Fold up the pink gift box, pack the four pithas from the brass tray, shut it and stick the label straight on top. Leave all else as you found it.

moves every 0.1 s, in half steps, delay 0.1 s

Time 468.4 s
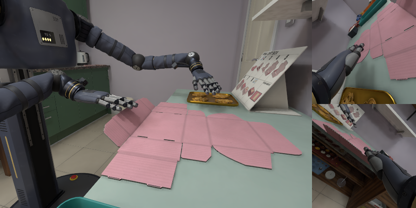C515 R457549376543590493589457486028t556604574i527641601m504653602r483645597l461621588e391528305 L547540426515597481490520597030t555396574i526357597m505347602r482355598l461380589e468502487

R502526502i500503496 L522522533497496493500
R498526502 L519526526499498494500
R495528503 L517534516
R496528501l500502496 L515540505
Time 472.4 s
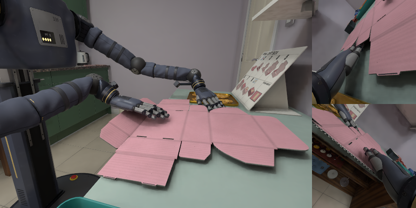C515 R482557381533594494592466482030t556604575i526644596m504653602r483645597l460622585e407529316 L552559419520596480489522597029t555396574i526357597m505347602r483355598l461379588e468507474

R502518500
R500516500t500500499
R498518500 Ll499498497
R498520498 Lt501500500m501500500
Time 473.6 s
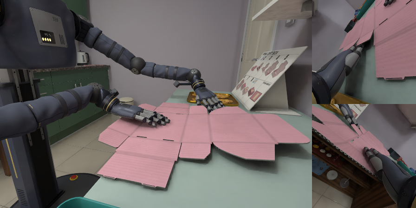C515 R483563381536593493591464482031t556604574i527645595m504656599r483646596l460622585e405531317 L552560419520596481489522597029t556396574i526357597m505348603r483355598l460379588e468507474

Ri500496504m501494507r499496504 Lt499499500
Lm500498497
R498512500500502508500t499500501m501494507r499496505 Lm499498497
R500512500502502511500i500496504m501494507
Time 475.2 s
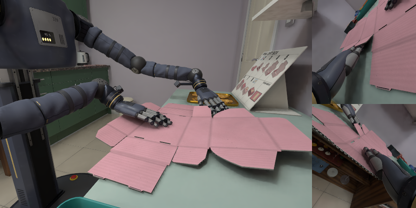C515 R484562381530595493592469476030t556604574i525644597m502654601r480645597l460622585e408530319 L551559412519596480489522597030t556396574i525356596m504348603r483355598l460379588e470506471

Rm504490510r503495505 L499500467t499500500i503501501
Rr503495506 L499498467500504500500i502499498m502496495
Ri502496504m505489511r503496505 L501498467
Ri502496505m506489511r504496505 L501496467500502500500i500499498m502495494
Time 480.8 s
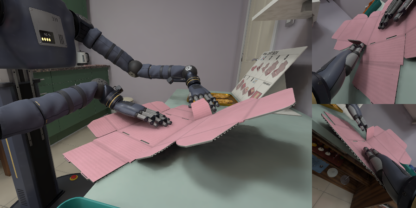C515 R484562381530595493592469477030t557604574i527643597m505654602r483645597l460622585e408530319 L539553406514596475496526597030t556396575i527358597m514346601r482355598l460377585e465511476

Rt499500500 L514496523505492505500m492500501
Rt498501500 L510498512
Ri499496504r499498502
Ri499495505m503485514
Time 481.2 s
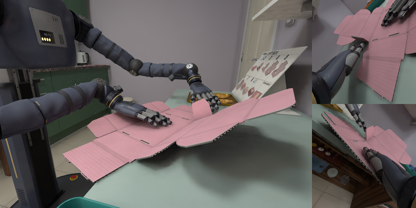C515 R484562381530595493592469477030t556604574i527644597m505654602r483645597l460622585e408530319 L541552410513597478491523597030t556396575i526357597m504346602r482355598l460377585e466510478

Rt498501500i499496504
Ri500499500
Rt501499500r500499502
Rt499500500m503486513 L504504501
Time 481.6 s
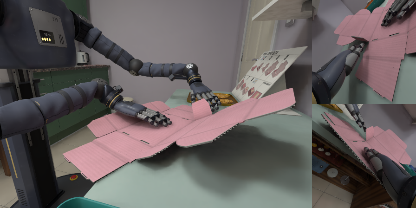C515 R484562381531595493592469477028t555604574i527643597m504653602r482644598l460622585e408530319 L542552410513597478491523597030t556396575i526357597m504346602r482355598l460377585e466510478

Rt501499500i500499502 L504506501
Ri500498502 L504506499
Rt499500500i500499502r500498503 L504504499
Rt499500500i500499501
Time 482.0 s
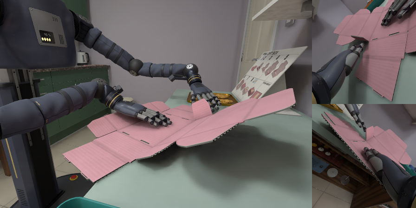C515 R484562381530595493592469477029t555604574i527643597m504653602r482645598l460622585e408530319 L542553410513597478491523597030t556396575i526357597m504346602r482355598l460377585e466510477

Rt500500501r501496504
Rt501500500r500499501
Ri500500501r500499500
Rt501500500r500500499
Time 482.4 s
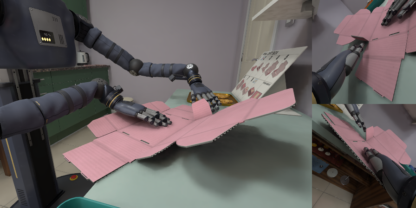C515 R484562381531595493592469477029t555604575i527643597m504653602r482644599l460622585e408530319 L542553410513597478491523597030t556396575i526357597m504346602r482355598l460377585e466509477

hold
Ri500500499m503486512r500500499
Ri500499500r500500499
Rt501500500r500500498
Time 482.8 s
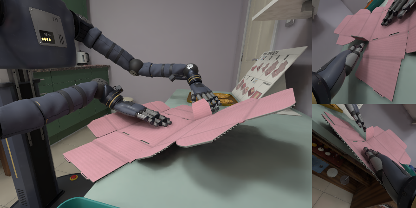C515 R484562381531595493592469477029t556604574i527643598m504653602r482644599l460622585e408530319 L542553410513597478491523597030t556396575i526357597m504346602r482355598l460377585e466509477

Ri500501499m503486513r501500498
Rm503487512r501500497
Rt501500500i500501498
Rt499500500m503487513r500500497
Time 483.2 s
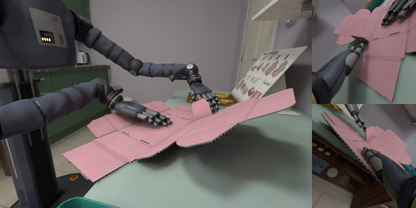C515 R484562381530595493592469477030t557603574i527644597m504653602r483645597l460622585e408530319 L542553410513597478491523597030t556396575i526357597m504346602r482355598l460377585e466509477

Ri500500499m503486514r500500498
Rt499500500i500500498m503485515r500499502
Ri500499499m503485514r500500502
Rt497501500i500500498
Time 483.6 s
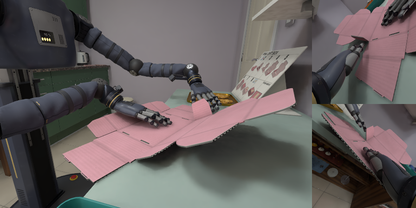C515 R484562381530595493592469477031t557603574i527644597m504654601r483645596l460622585e408530319 L542553410513597478491523597030t556396575i526357597m504346602r482355598l460377585e466509477

Ri500500498r500499502
Rt499501500i501502496r500500501
Rt498500499i501503495
Rt499500499i501503494r499500501
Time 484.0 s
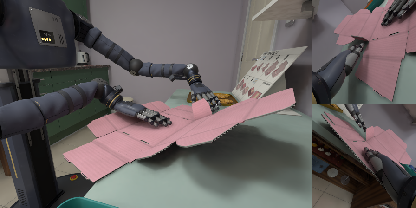C515 R484562381530595493592469477029t555604574i527644597m504653602r483645597l460622585e408530319 L542553410513597478491523597030t556396575i526357597m504346602r482355598l460377585e466509477

Rt500500499i501503494
Rt502499500i501504492r499500500
Ri500502496m503485515r500499501
Ri500501499
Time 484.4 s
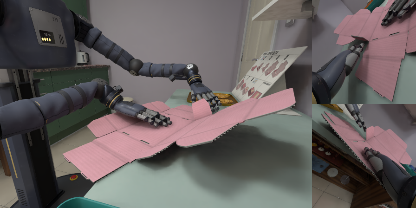C515 R484562381530595493592469477031t554604574i527646594m504654601r482646597l460622585e408530319 L542553410513597478491523597030t556396575i526357597m504346602r482355598l460377585e466509477

Rt501500500
Rt500500501i500500499m503485514r500499501
Rt501500501r499500499
Rt499501501i500498502r500499500
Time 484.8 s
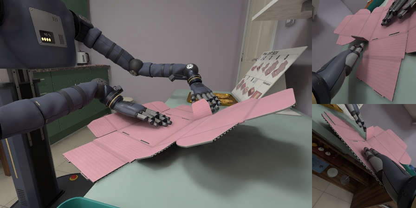C515 R484562381530595493592469477031t555604574i527645595m504654602r482645598l460622585e408530319 L542553410513597478491523597030t556396575i526357597m504346602r482355598l460377585e466509477

Rm503485514r499500499
Rt499500500r500500498
Rr500500498
Rt501500500r500500498
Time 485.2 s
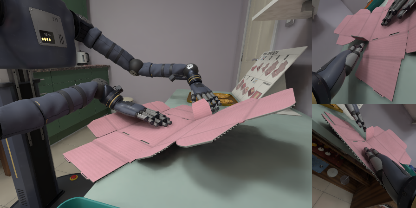C515 R484562381530595493592469477029t554604575i527644596m504654602r482645598l460622585e408530319 L542553410513597478491523597030t556396575i526357597m504346602r482355598l460377585e466509477

Rr499501496
Rr499502495
Rr499502495
Rt500500499m503484514r500500499
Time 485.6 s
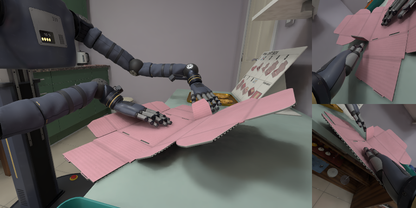C515 R484562381530595493592469477030t556604575i527644596m504654601r482646595l460622585e408530319 L542553410513597478491523597030t556396575i526357597m504346602r482355598l460377585e466509477

Ri499499501r501500502
Rr501500502
Rt500501500m503484515r501498503
hold
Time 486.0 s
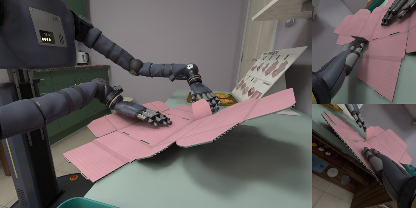C515 R484562381530595493592469477030t555604574i527644596m504654601r482646595l460622585e408530319 L542553410513597478491523597030t556396575i526357597m504346602r482355598l460377585e466509477

Ri500499502m503483515
Rr500499502
Rt501500501m503483516r500500501
Ri500498502m503483516r500499502
Ri499497503
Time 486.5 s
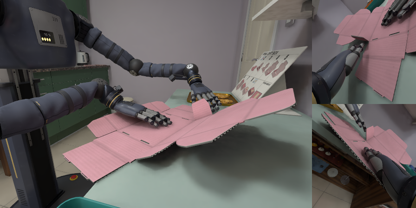C515 R484562381530595493592469477029t555604574i527644597m504653601r483646597l460622585e408530319 L542553410513597478491523597030t556396575i526357597m504346602r482355598l460377585e466509477

Rt501499500i499498502r500499501
Rt501500500i500499500r499500500
Rt500500501i500499501
Rt499500500i500499501r500499501
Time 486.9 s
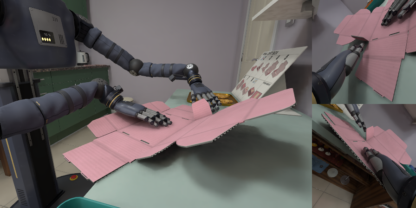C515 R484562381530595493592469477030t557603574i527643597m504653602r482645597l460622585e408530319 L542553410513597478491523597030t556396575i526357597m504346602r482355598l460377585e466509477

hold
Rt499500500
Rt498501500
Rt498501500
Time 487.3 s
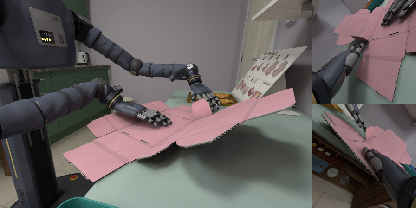C515 R484562381530595493592469477030t557603574i527644597m504653602r482645597l460622585e408530319 L542553410513597478491523597030t556396575i526357597m504346602r482355598l460377585e466509477

hold
Rt501500500
Rt500500499
Rt501500500r500498501
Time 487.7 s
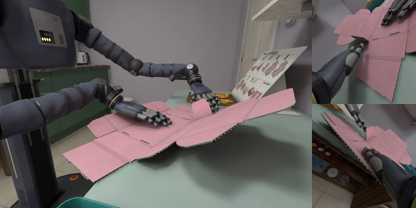C515 R484562381530595493592469477029t556604574i527643597m504653602r482645597l460622585e408530319 L542553410513597478491523597030t556396575i526357597m504346602r482355598l460377585e466509477

Rm503483516
hold
Rr500498503
Rr500498502
Rr500498503
hold
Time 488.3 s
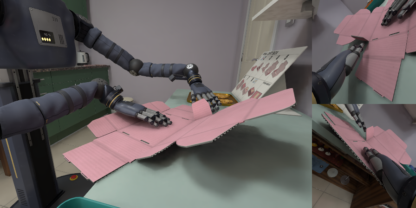C515 R484562381531595493592469477029t556604574i527643597m504653602r482644597l460622585e408530319 L542553410513597478491523597030t556396575i526357597m504346602r482355598l460377585e466509477

Rr500499501
Rr500499501
hold
Rm503483515
Rr500498503
hold
Rr500499502
hold
Rr500500501
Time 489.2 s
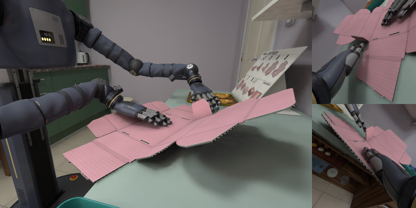C515 R484562381531595493592469477029t556604574i527643597m504653602r482645598l460622585e408530319 L542553410513597478491523597030t556396575i526357597m504346602r482355598l460377585e466509477

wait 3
Rr500499501
Rr500499500
Rr500499501
Rm503484514r500500499
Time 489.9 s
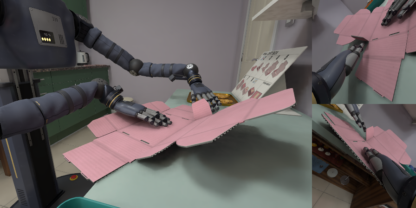C515 R484562381531595493592469477029t556604574i527643597m504653602r482644599l460622585e408530319 L542553410513597478491523597030t556396575i526357597m504346602r482355598l460377585e466509477

Rr500500499
Ri500500501r500500499
Rt499500500r500500498
Rm503485514r500500498
Ri500497503r500501497
Ri500496504r500502496
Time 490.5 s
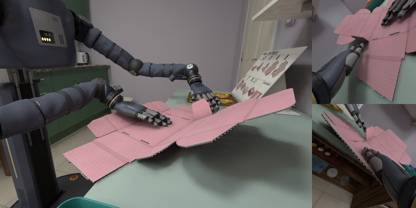C515 R484562381531595493592469477029t555604574i527644597m504653602r482644599l460622585e408530319 L542553410513597478491523597030t556396575i526357597m504346602r482355598l460377585e466509477

Rt499500500i500497503r500502495
Ri501500500r500503495
Rt501500500i500501499r500503493
Rm502485514r500500501
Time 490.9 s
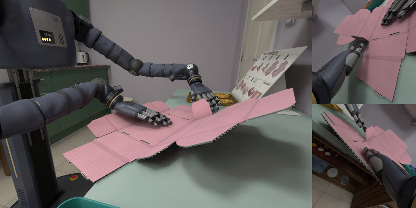C515 R484562381530595493592469477029t554604574i527643597m504653602r482646595l460622585e408530319 L542553410513597478491523597030t556396575i526357597m504346602r482355598l460377585e466509477

Rr500498504
Rr500498504
Rt499500500r500498503
hold
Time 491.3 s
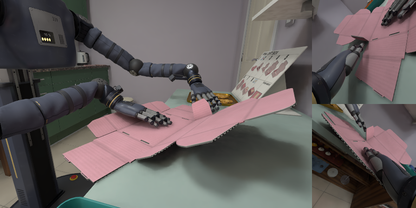C515 R484562381530595493592469477030t556604574i527644596m504654601r482646596l460622585e408530319 L542553410513597478491523597030t556396575i526357597m504346602r482355598l460377585e466509477

hold
Rr500498501
Rt499501500m503484515r500498502
Ri501499500r500499500
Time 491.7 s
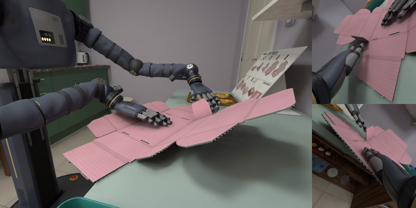C515 R484562381530595493592469477030t555604574i527644596m504654601r482645597l460622585e408530319 L542553410513597478491523597030t556396575i526357597m504346602r482355598l460377585e466509477

Rt500500499
Rr500499501
Rt501499500i500499500
Ri500500499
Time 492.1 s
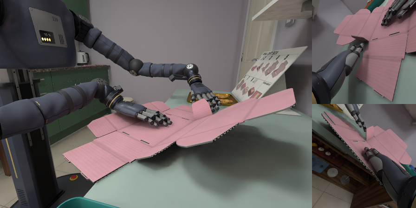C515 R484562381530595493592469477029t554604574i527644596m504654601r482645596l460622585e408530319 L542553410513597478491523597030t556396575i526357597m504346602r482355598l460377585e466509477

Rt503499500m502483515r500499502
Rt503499500i499500501
Rt503499500m502483516
Rt503499500r500499501
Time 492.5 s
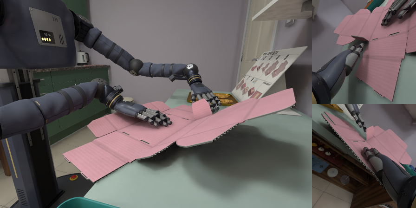C515 R484562381530595493592469477030t557603574i527644595m504654601r482645597l460622585e408530319 L542553410513597478491523597030t556396575i526357597m504346602r482355598l460377585e466509477

hold
Rt499500500i500499502
Rt499501500
Rt498501500i500499501r500498501
Rt498501501
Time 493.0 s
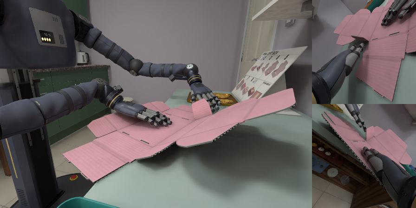C515 R484562381530595493592469477031t558603574i527644597m504654602r482645597l460622585e408530319 L542553410513597478491523597030t556396575i526357597m504346602r482355598l460377585e466509477

Rt496501501
Rr500499501
Rr499500500
Rt499501500i500499501
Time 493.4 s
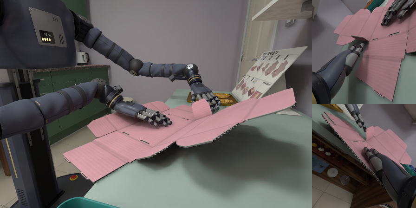C515 R484562381530595493592469477029t554604575i527644596m504654602r482645597l460622585e408530319 L542553410513597478491523597030t556396575i526357597m504346602r482355598l460377585e466509477

Rm503482516
Ri500499502r500500501
hold
Rr500499502
Rt501500500i501500500r501499501
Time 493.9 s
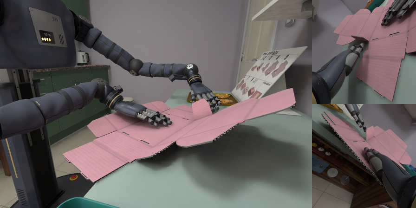C515 R484562381530595493592469477029t554605575i527644597m504653602r482645597l460622585e408530319 L542553410513597478491523597030t556396575i526357597m504346602r482355598l460377585e466509477

Ri500499501
Rm503483515
Rt499501500i500499501 L502500502
R498514500t501500499i501500500 L496494511500496502500
R498504498 L487486524500494502500
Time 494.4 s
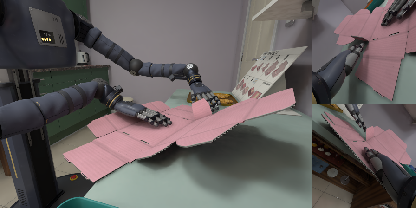C515 R484562381530595493592469477029t555604574i527643597m505653602r482645597l460622585e408530319 L542552411513597478490523597030t556396575i526357597m504346602r482355598l460377585e466509478

R498494500t499500500 L477474540498492502500
R498484500t501499500i499500500 L471464549495488503500e469502571
R496476499t501500500 L469462553495488503500
R494472499t501500500m501487510 L466462554495488503500
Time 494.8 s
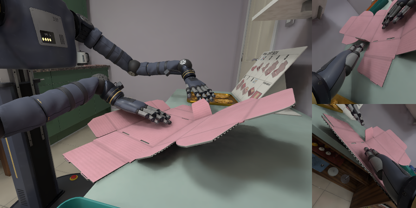C515 R484558381527596494593472477025t555604574i527643597m506645610r483644598l460622585e409529318 L537546420513597478482525595030t556396575i526357597m504346602r482355598l460377585e461511489

R496470499m500493504 L463466552495488505500
R500466502500500502500m499502498 L459472551495486505500
R498470508498504498500t501499500m498514489 L455482550493482503500
R495476513497508493500m498514489 L449490549494480501500
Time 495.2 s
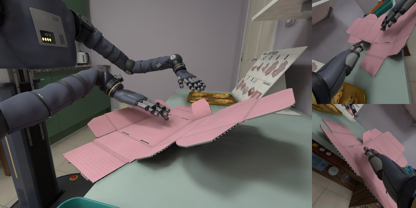C515 R483551381526596494594473477022t556604574i527643597m506638615r483644598l460622585e411528319 L528539431513596475472528592030t556396575i526357597m504346602r482355598l460377585e452510504

R492482517494510491500t499500500m498512489e514504523 L444494546494478499500
R490484518494510489500t499500500 L442498543492476498500
R492484519494510489500 L441502541492478498500
R490484518494510489500 L441504541494478499500
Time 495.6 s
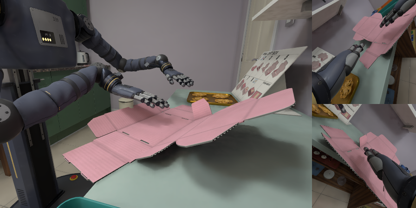C515 R482547385532594488589466471029t555604574i527643597m504653602r483644598l460622585e414529324 L516538441519594473457533584030t556396575i526357597m504346602r482355598l460377585e437508520

R490486520494512489500 L441504541494476499500
R490486520494512489500 L442502541494476501500e435436558
R490484518494510489500 L442502541494478501500
R493486515496510491500 L445504540494480499500
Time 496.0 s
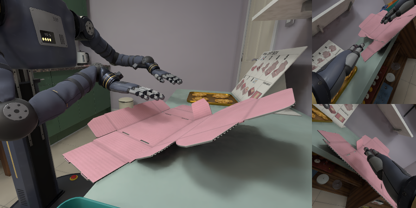C515 R480543389539590481583457466030t555604574i527643597m504653602r483644598l460622585e415531331 L504538451525593472443537573030t556396575i526357597m504346602r482355598l460377585e422498533

R493488515496510491500 L445506529494482499500
R490488516496510491500e500508531 L446506526496482499500
R490486516494510491500 L443508527496478499500
R490484518494510489500e494510538 L437512528496474497500
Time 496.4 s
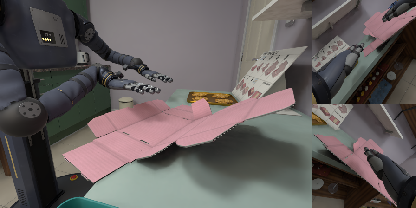C515 R479541392543586475577450461030t555604574i527643597m504653602r483644598l460622585e416532337 L492539457530591472434541562030t556396575i526357597m504346602r483355598l460377585e407490539

R490482518494510489500 L431516527499474496500
R490484518494510489500e494508538 L430516524499474496500
R494484519494510489500e490508541 L430516522499472496500
R492486519496512489500e481512543 L432516521499472496500
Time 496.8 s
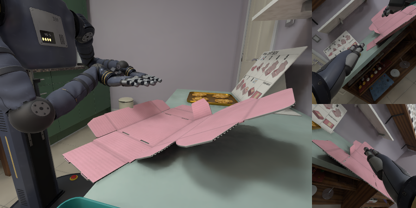C515 R477537396549581467569441458030t555604574i527643597m504653602r483644598l460622585e416534346 L478541463539589476424545547030t556396575i526357597m504346602r483355598l460377585e378503530

R490484516496512489500e479512543 L435516517497474495500
R493486515496510491500e482510537 L444516515497478495500
R496490511495506493500 L454514513498482498500
R496494509497504493500e490504520 L465510509500486498500
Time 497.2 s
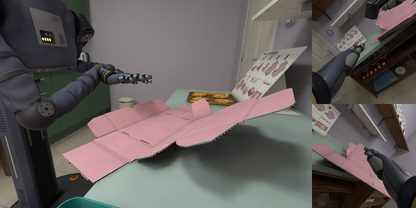C515 R475533399552576461561435455030t555604574i527643597m504653602r483644598l460622585e412536355 L465545468546587483419549531030t556396575i526357597m504346602r483355598l460377585e352505513

R497496505499504496500 L479506504500492498500
hold
hold
L502502500
